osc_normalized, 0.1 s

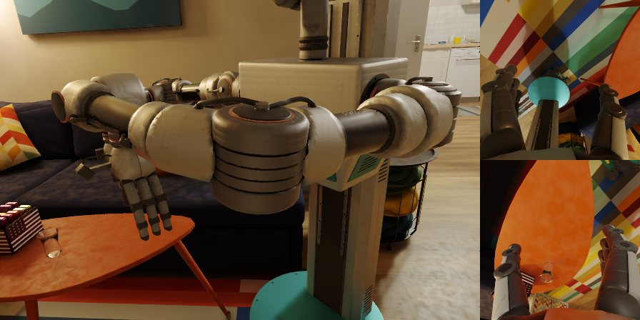R 396 -467 700, 0 0 -100, 0 100 0, 126, tips 0 -75 145, 23 74 147, 0 74 147, -23 74 147. L 479 -77 796, 0 0 -100, 0 -100 0, 126, tips 0 76 145, 23 -74 147, 0 -74 147, -23 -74 147. Base. Camera 657 498 1109, -57 -75 -35, -78 62 -5

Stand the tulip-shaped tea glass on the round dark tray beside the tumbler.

[0.000, 0.000, 0.000, 0.000, 0.000, 0.000, -1.00, 0.000, 0.000, 0.000, 0.000, 0.000, 0.000, 0.000, 0.000, 0.000, 0.000, 0.000, 0.000, 0.000, 0.000, 0.000, 0.000, 0.000, 0.000, -1.00, 0.000, 0.000, 0.000, 0.000, 0.000, 0.000, 0.000, 0.000, 0.000, 0.000, 0.000, 0.000, 0.005, -0.006, 0.021]
